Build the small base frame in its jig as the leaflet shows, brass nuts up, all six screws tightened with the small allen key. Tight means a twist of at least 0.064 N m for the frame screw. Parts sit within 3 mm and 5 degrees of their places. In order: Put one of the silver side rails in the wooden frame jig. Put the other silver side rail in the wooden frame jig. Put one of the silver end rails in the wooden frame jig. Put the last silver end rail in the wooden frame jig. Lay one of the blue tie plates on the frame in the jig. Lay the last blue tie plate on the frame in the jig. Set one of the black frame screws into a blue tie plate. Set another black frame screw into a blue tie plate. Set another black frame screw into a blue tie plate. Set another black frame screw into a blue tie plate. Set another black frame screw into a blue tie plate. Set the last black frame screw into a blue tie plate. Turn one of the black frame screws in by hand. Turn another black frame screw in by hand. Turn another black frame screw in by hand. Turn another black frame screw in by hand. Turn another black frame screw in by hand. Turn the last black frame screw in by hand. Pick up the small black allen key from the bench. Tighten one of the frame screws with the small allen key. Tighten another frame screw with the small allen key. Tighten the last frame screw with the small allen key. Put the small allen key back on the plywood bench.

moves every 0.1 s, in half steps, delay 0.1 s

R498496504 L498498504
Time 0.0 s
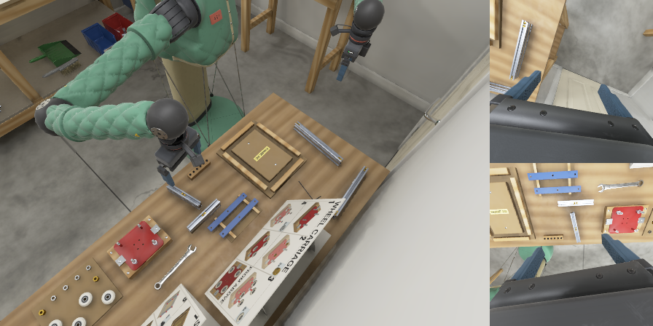C560 R458676347500600500447500415110e353674392 L593685458500600500553500585110e619666577

B500498499
B499492497
L498496500 B499485494
B498478491
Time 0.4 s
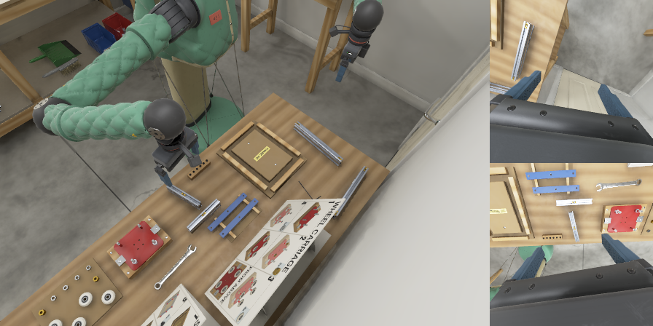C560 R455675345500600500447500415110e351675392 L592685456500600500553500585110e618666575

B497470487
B496464485
B496459483
B495455481
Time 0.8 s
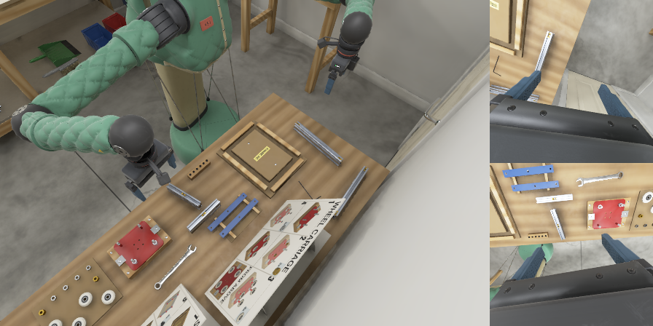C560 R438676334500600500443500418110e337675386 L578685439500600500557500582110e611666558

B495453480
B495452479
B495451479
B495453480
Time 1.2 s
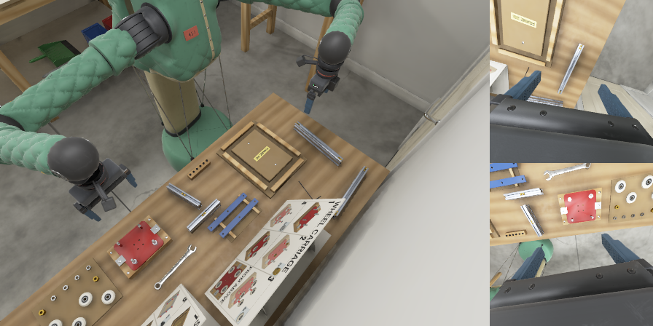C560 R412676319500600500439500421110e315675376 L558685416500600500561500579110e598666534

B495455481
B496460483
B497466485
B497473488
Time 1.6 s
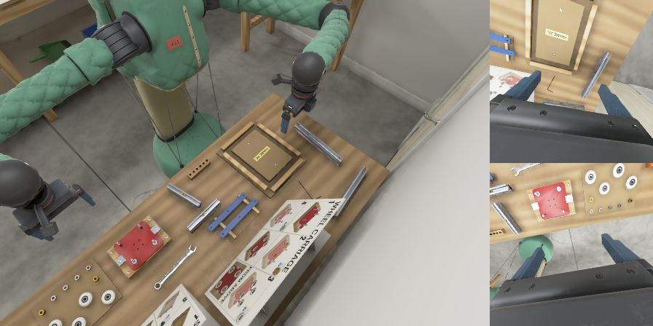C560 R387676307500600500435500424110e294675369 L539685395500600500565500576110e585666511

B498480491
B499487494
hold
hold
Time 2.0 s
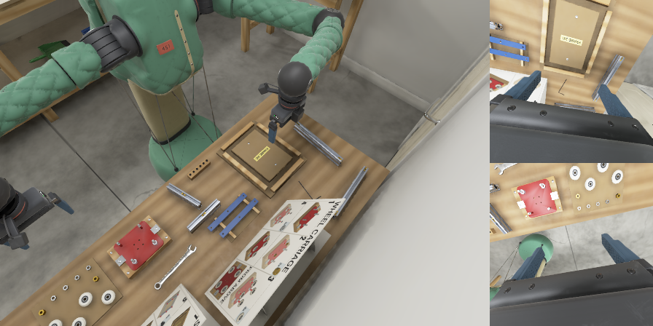C560 R377675302500600500433500426110e283674366 L531685387500600500567500574110e578666500

hold
hold
hold
hold
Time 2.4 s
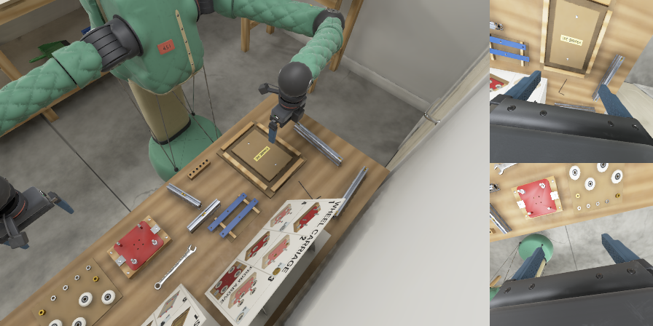C560 R377675303500600500433500426110e282674366 L531685388500600500567500574110e577666499

hold
hold
R500496504
hold
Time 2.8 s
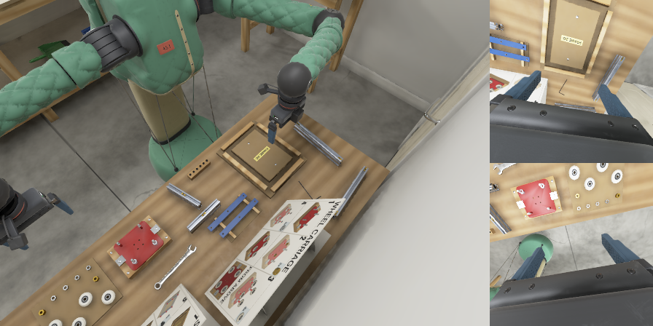C560 R377676302500600500433500426110e282675366 L531685387500600500567500574110e577666499

hold
hold
hold
hold
L507502510500500500460e500498500
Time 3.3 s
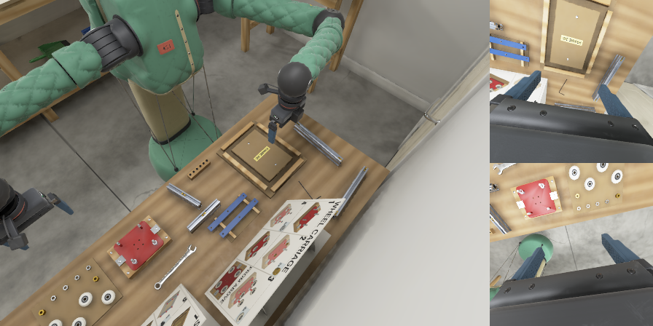C560 R377676302500600500433500426110e282675366 L531685387500600500567500574110e577666499

L513508519500502500460e505484512
L528518533500502500460e514470537
L541528546500504500460e519462555
R500494504 L553534559498504500460e524484569
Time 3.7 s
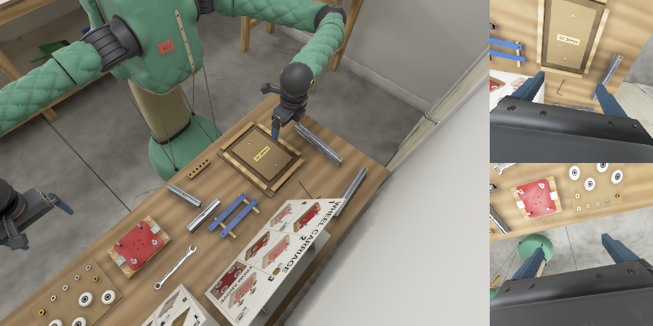C560 R377676302500600500433500426110e282675366 L534687390500600501568499574087e579663505

L560540567498506500471
L562544569500506500500
L562544565500506500500
L562544567500506500500
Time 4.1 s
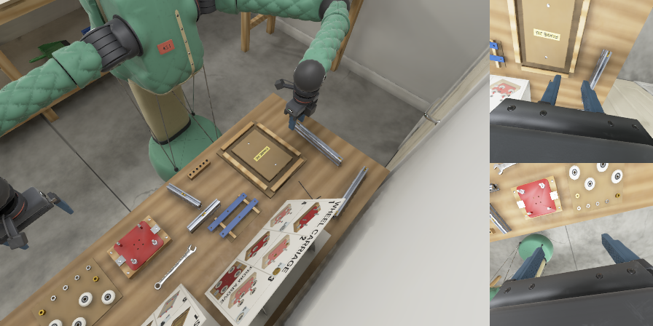C560 R377675302500600500433500426110e282675366 L546696403500600500571500571040e585663522

L560544567500506500500
L553540561500504500500
L547534552500504500500
L534530538
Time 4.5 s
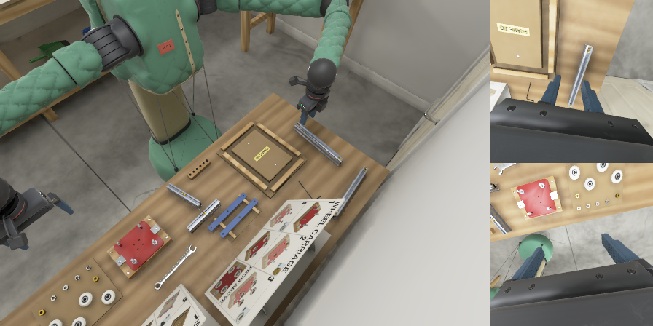C560 R377676302500600500433500426110e282675366 L558706416500600500573500568040e589669538

L521520525500502500500
L509514512
L502508506
L500504504
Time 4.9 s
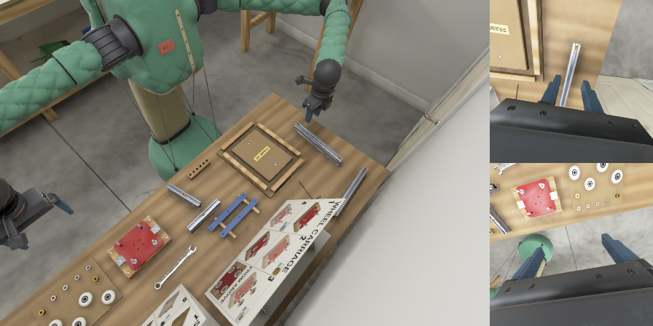C560 R377676302500600500433500426110e282675366 L564711421500600500574500567040e589672545

L500502504
hold
hold
hold
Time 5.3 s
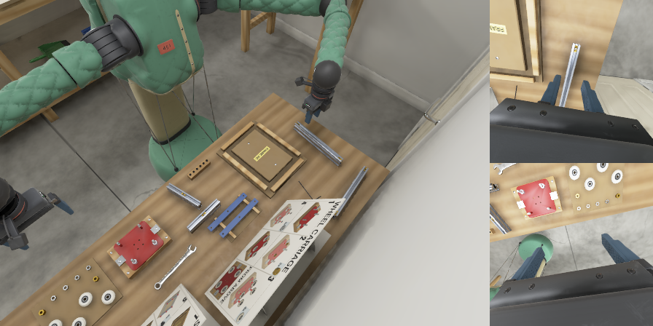C560 R377676302500600500433500426110e282675366 L564712421500600500574500567040e589672545

hold
hold
L498494504
hold
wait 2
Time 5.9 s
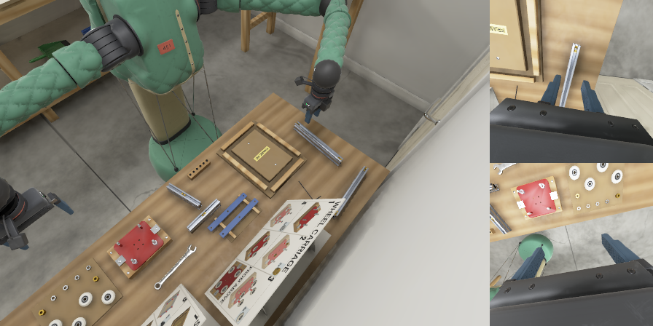C560 R377676302500600500433500426110e282675366 L563712421500600500574500567040e589672545

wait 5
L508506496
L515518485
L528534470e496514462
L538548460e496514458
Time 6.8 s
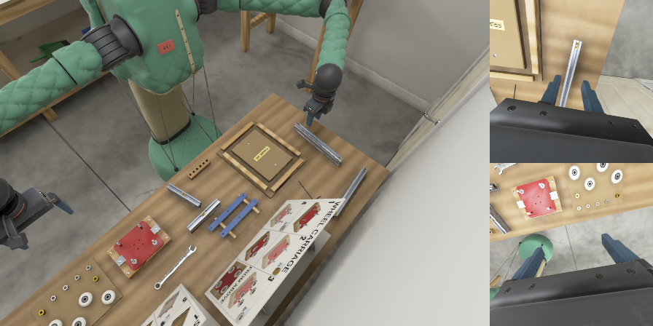C560 R377676302500600500433500426110e282675366 L566715419500600500574500567040e589673544

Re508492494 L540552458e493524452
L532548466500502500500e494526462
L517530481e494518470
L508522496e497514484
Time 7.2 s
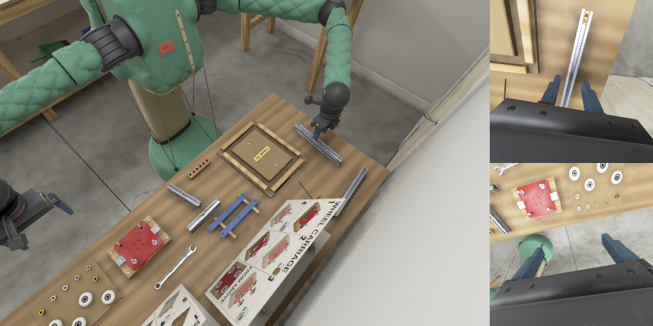C560 R377675302500600500433500426110e282674366 L573725410499600500575500566040e588676537

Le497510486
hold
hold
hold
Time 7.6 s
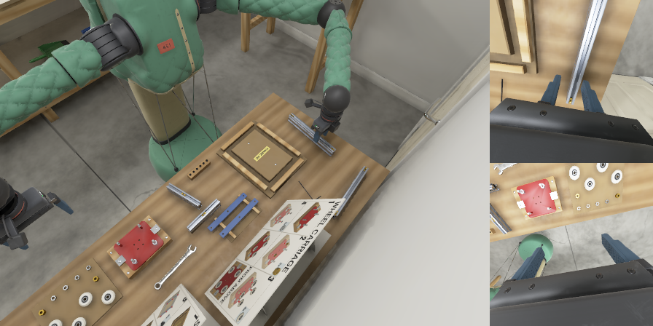C560 R377675302500600500433500426110e282674366 L574727410500600500575500566040e588678536

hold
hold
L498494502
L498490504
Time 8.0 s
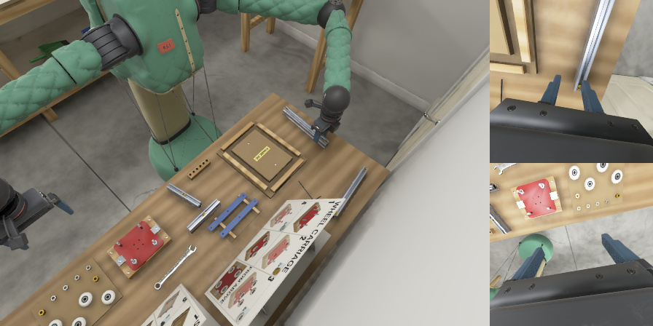C560 R377676302500600500433500426110e282674366 L574727410500600500575500566040e588678536

L496484506
L495476512
L483466525
L472460542
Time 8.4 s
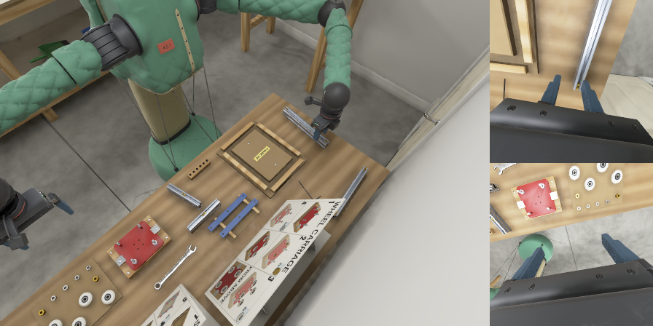C560 R377676302500600500433500426110e282674366 L573724412500600500575500566040e588677537

L461456558
L452452573
L450456573
Re506492492 L456462566e502482538
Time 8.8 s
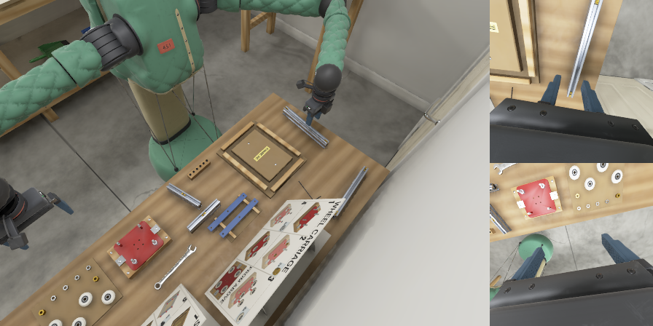C560 R377676302500600500433500426110e282674366 L564715424500600500575500566040e589674546

L469476548
L480486531
L489498517
L494504508
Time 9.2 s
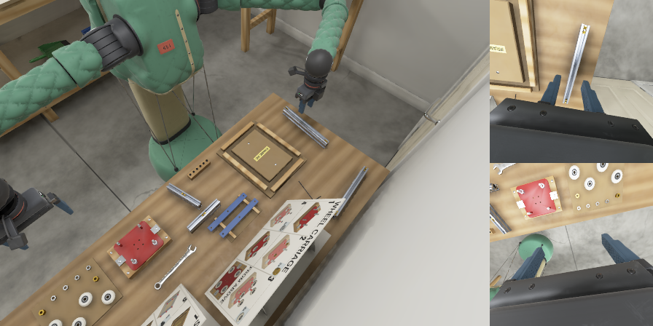C560 R377676302500600500433500426110e282674366 L558710433500600500575500566040e590671554

L498504504500502500500
L500502504
hold
L500498502
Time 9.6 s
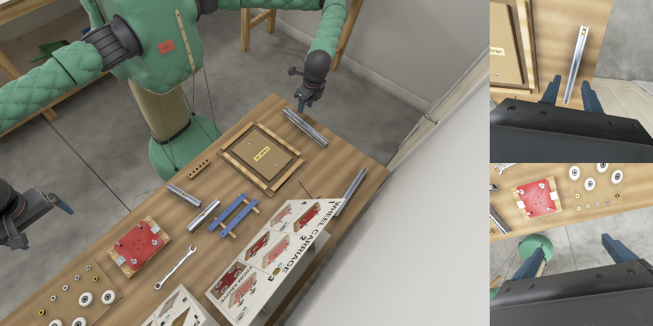C560 R377676302500600500433500426110e282674366 L558712433500600500576500566040e590671555

hold
hold
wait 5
L495496512
L489492523
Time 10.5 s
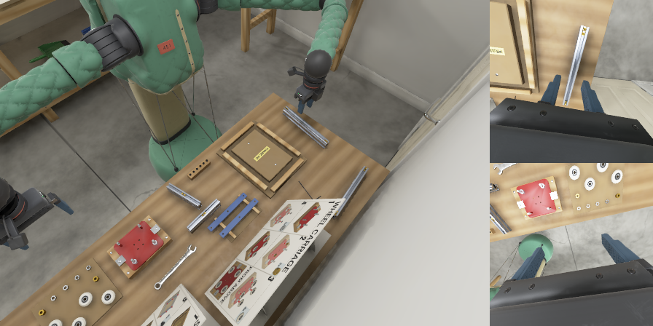C560 R377676302500600500433500426110e282674366 L558712433500600500576500566040e590672555

L484490533500498500500
L480490539
L482494535
L485500527
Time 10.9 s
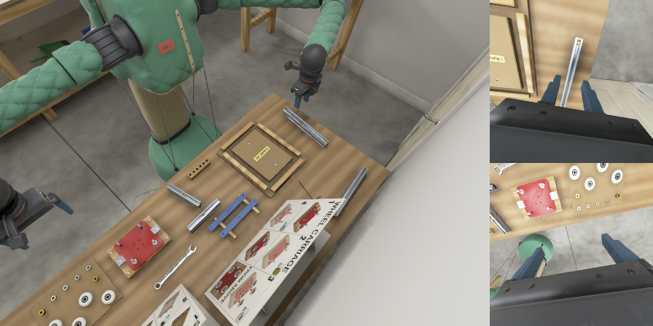C560 R377676302500600500433500426110e282674366 L554710439500600500575500566040e590671559

L493504514
L498506506
hold
L500502502
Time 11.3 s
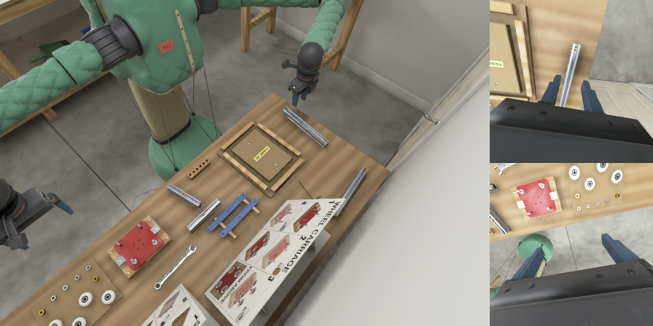C560 R377676302500600500433500426110e282674366 L553711442500600500575500566040e590672562

hold
hold
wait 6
L508506496
L515516487
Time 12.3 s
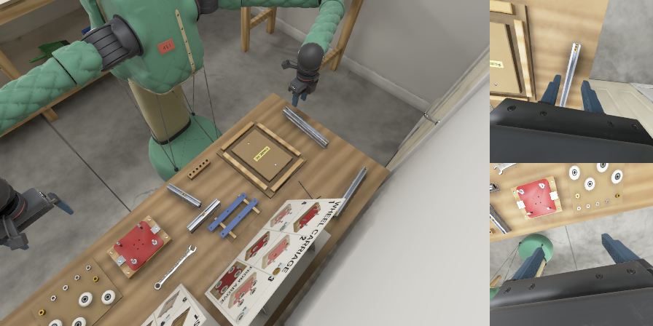C560 R377676302500600500433500426110e282674366 L553712442500600500575500566040e590672562

L529536472
L538548460
L538554460
L530548466e500518468
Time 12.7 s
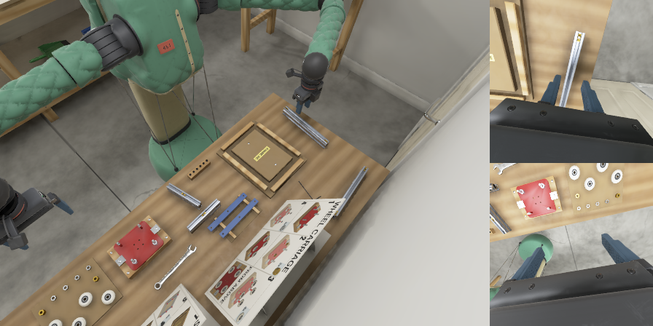C560 R377676302500600500433500426110e282674366 L558719436500600500575500566040e590675558

L519534481
L508516494
hold
L500500504
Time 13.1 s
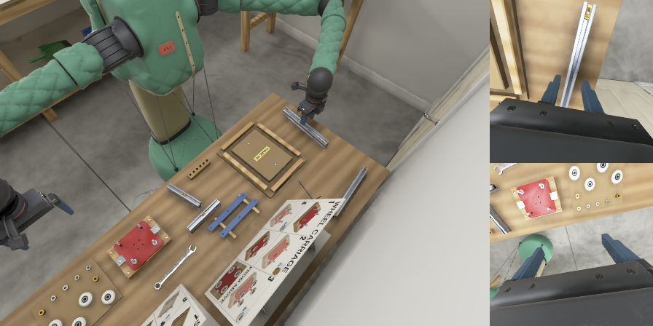C560 R377676302500600500433500426110e282675366 L563727430500600500575500566040e590678554

hold
hold
hold
L498506502
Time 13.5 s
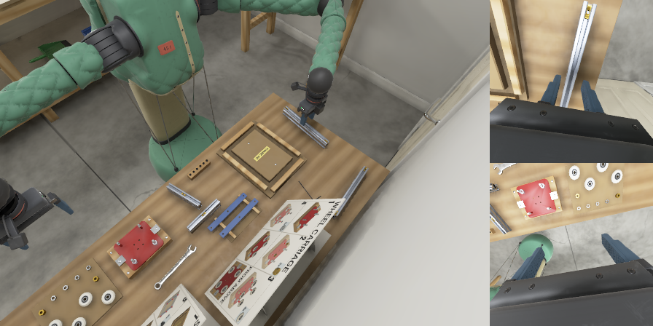C560 R377676302500600500433500426110e282675366 L563727431500600500575500566040e590678554

L498516502
L500530502
L500536502
L500532504
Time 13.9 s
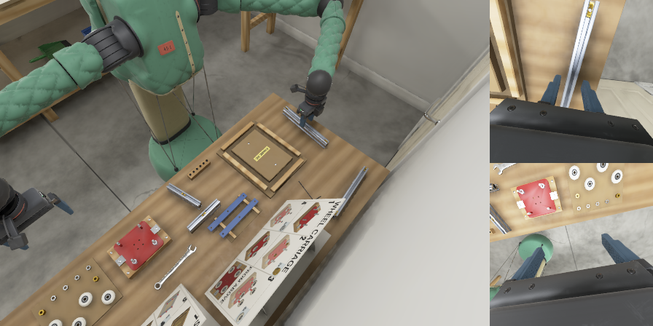C560 R377676302500600500433500426110e282675366 L563731430500600500575500566040e590680554

L500522504
L500510502
hold
hold
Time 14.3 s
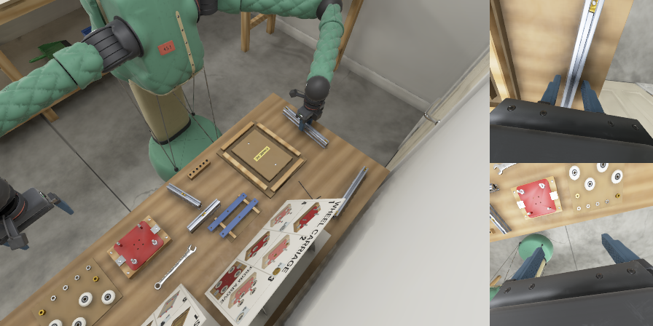C560 R377676302500600500433500426110e282675366 L563736430500600500575500566040e590683554

L500498504500500500472
hold
hold
L498496502
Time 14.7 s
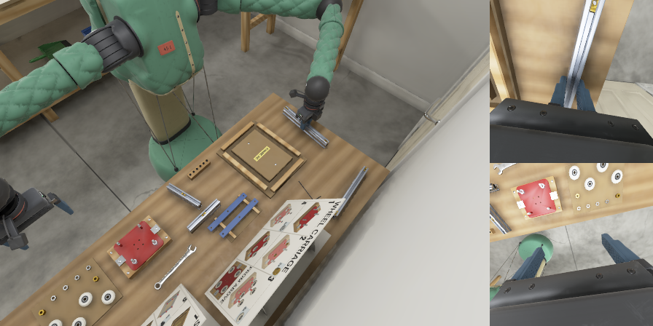C560 R377676302500600500433500426110e282675366 L563737431500600500575500566020e590683554

hold
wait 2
L500482502
L500464502
L500436502
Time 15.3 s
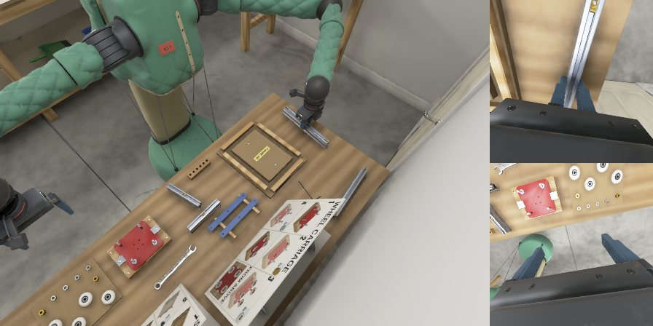C560 R377676302500600500433500426110e282675366 L563735430500600500575500566020e590682554

L500420504
L500428504
L500448502
L500476502
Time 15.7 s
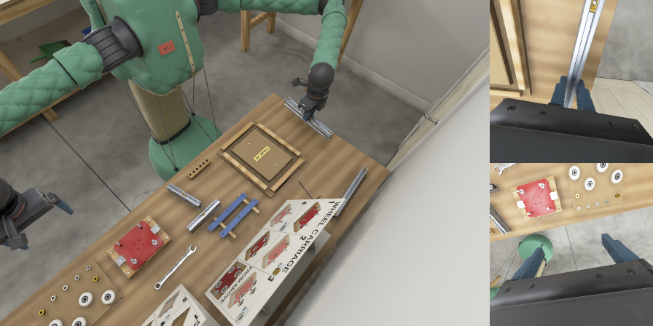C560 R377676302500600500433500426110e282675366 L563721431500600500575500566020e590677554

L500490502
hold
hold
L490494497
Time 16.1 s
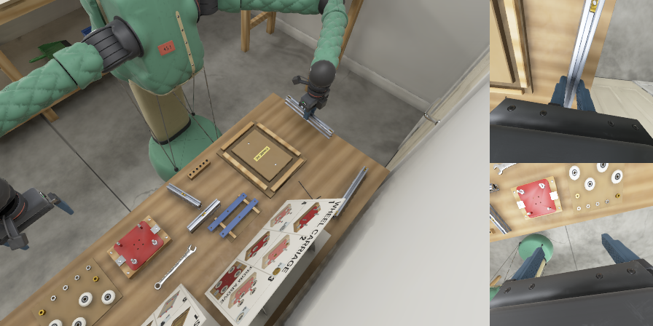C560 R377676302500600500433500426110e282675366 L563719430500600500575500566020e590676554

L479492487
L460490470500498500500e499494452
Re504488494 L445488455e498494430
L429486442500496500500e493494414
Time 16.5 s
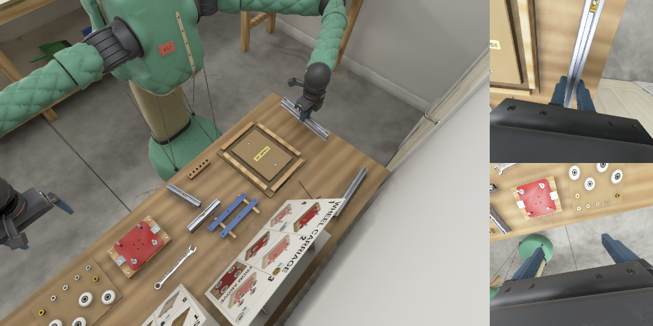C560 R377676302500600500433500426110e283676366 L557719426500600500574500567020e590675549

L420484436498496500500
L416488434498496500500
L416484432498496500500
L416490430500496500500
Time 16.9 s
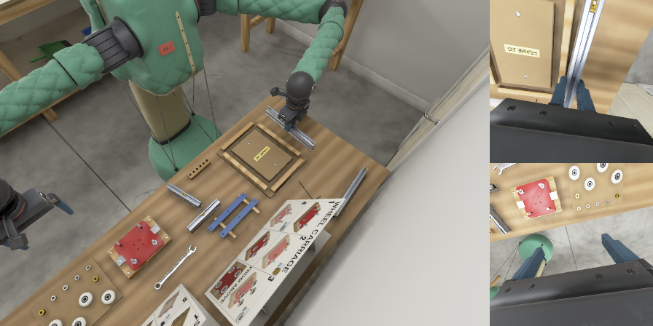C560 R377676302500600500433500426110e282675366 L540716412500600500572500569020e588673532

L416498432500496500500
L414502433498496500500
L416506432498496500500
L418508434498496502500
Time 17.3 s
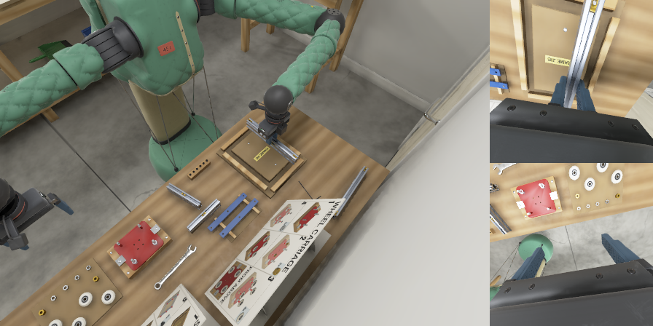C560 R377676302500600500433500426110e282675366 L523716397500600500570500571020e582673511

L418512434500496502500
L433518448500496500500
L448524459e464510434
Re506494496 L467526476498498500500
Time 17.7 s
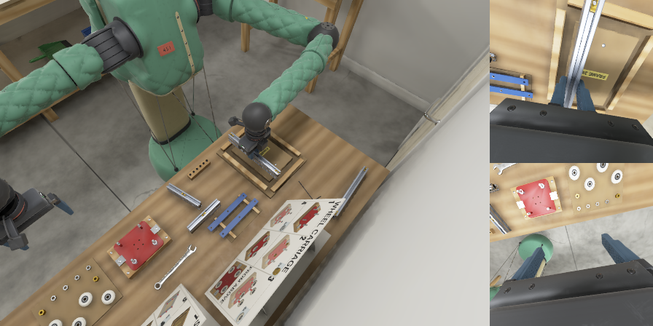C560 R377676302500600500433500426110e282675366 L507721384500600501568500573020e574675493

L483524491
L494522500
L500508500
L500506502
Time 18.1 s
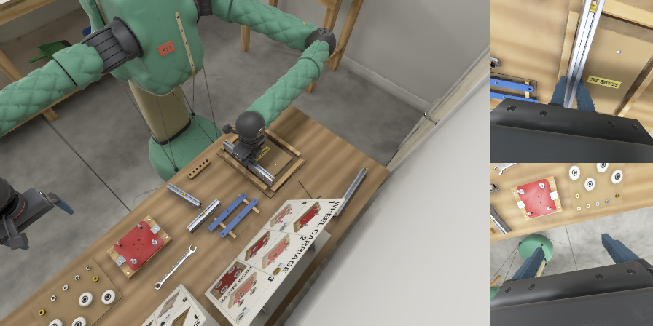C560 R377675302500600500433500426110e282675366 L503726381500600500568500574020e571678488

hold
hold
L500496504
hold
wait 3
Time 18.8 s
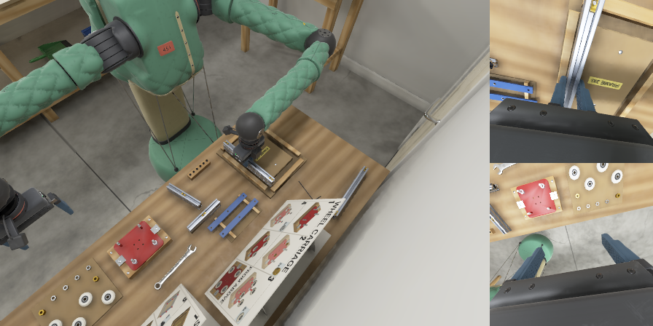C560 R377676302500600500433500426110e282674366 L503727381500600500568500574020e571679488

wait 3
L500496502498500498500
L500496502496500496500
L500500502
L500504502498500498500
L500508502
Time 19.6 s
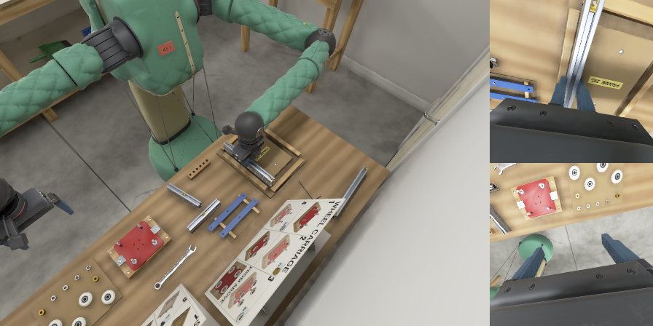C560 R377676302500600500433500426110e282674366 L503727381501600498568500574020e571678488

L498508504
L498506504
L496500504
L498500504502500502500
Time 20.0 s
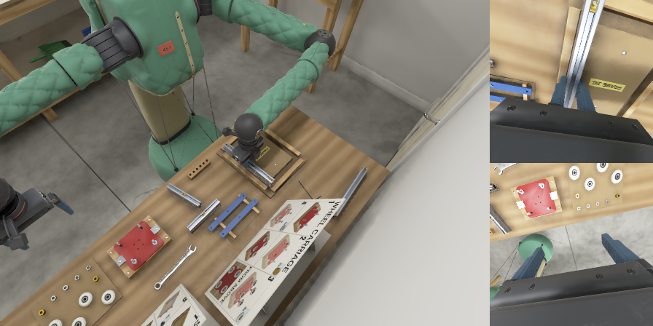C560 R377676302500600500433500426110e282674366 L503730381502600498568500574020e571680488

L498500504
L498502504502500504500
L498504504502500502500
L496506502
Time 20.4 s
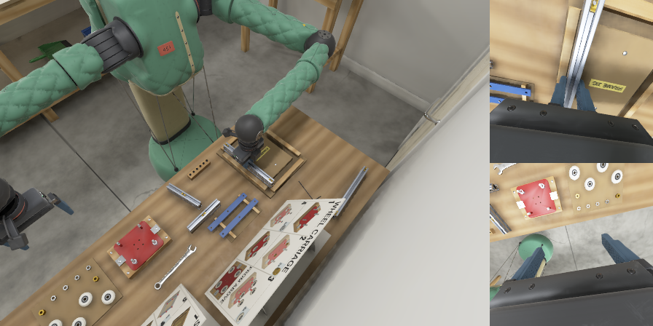C560 R377676302500600500433500426110e282675366 L503730381501600499568500574020e571680488

L496506502
L496504502
L496506502
L496504502
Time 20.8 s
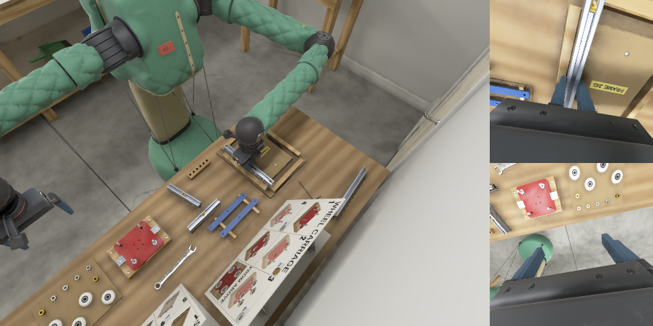C560 R377676302500600500433500426110e282675366 L503732381501600500568499574020e571681488

L496502502
hold
hold
L496500502498500502520
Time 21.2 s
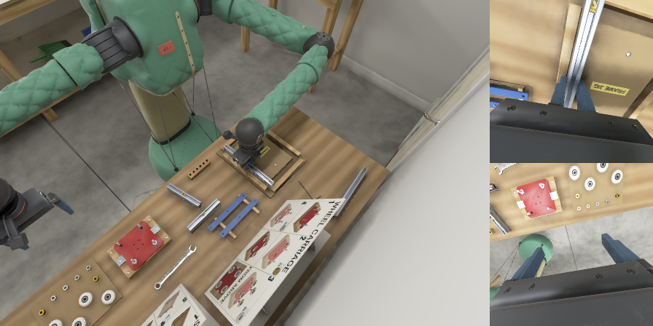C560 R377676302500600500433500426110e282675366 L503733381500600500568499574020e571682488

hold
hold
hold
L502492504
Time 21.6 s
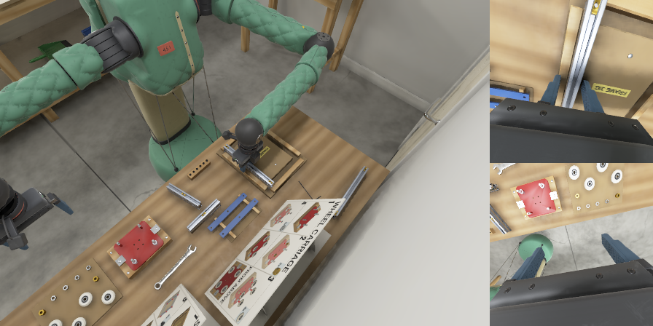C560 R377676302500600500433500426110e282675366 L503734381500600500568500574040e571682488

L502484504
L504472502500498500500
L508458500500494500500
L522450495500486500500
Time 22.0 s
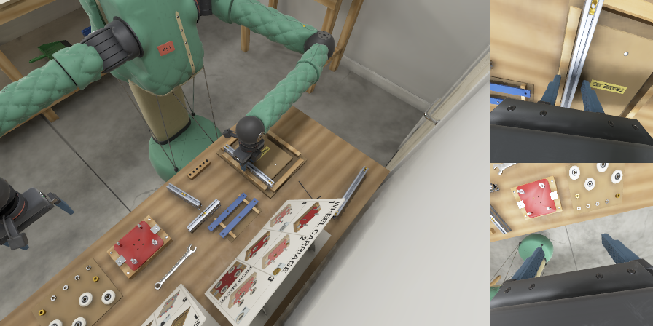C560 R377676302500600500433500426110e282674366 L504730381500600500567500574040e571681488

L544450490500472500500
L567458480500456500500
L587468473500444500500
L600474469500436500500
